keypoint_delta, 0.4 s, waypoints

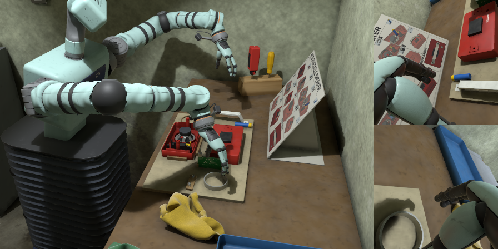R 79 677 922, -1 100 0, 49 0 -87, 81, tips 13 -11 103, 20 88 105, 5 90 105. L 143 568 1396, 0 100 0, -54 0 84, 81, tips 13 10 103, 18 -89 104, 3 -89 105. Base. Camera 769, -1 50 86, 100 1 0

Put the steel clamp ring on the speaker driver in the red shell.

R501564503502500494502500505t500500500i500501500m500500500 L500500500 B500500500
